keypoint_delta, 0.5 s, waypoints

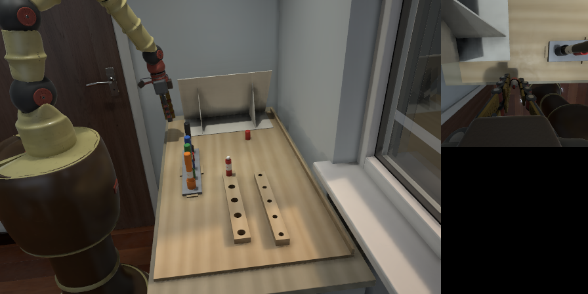R -268 598 1353, 9 100 2, 11 1 -99, 20. Base. Camera 732, -3 49 87, 100 7 0

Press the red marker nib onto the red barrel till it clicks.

R569422402501500489499499508 B500500500
